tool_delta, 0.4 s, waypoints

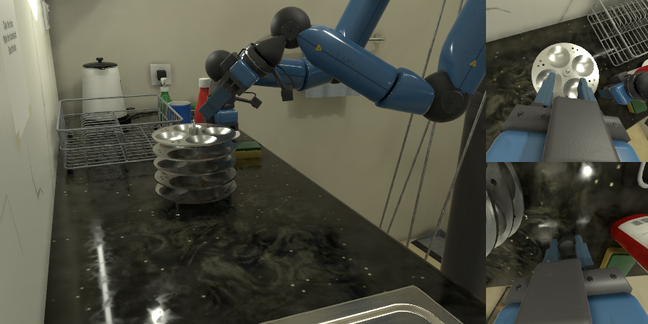R -53 351 1077, 0 100 0, -41 0 91, 32. L -65 192 898, -69 71 15, 21 0 98, 46. Base. Camera 403, 0 32 95, 100 0 0

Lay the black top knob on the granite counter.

R500500523500500500494 L503498547 B499499500
